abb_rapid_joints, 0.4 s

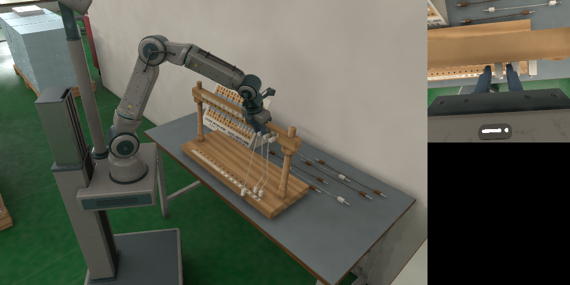R joints -15 21 -33 97 32 55 117, 604 -54 334, 30 18 -94, 53 -85 0, 27. Torso joints 476. Base. Camera 283 -1074 977, 11 83 -55, 99 -13 0
MoveAbsJ [-15.0,20.6,-33.5,96.8,31.9,55.4,116.8], vmax, fine, tool0;
g_MoveTo 26.9;
Set_torso [475.7];
Set_base [0.0,0.0,0.0];

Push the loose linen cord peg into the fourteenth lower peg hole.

MoveAbsJ [-15.1,19.6,-33.8,97.2,31.3,55.9,116.9], vmax, fine, tool0;
g_MoveTo 28.0;
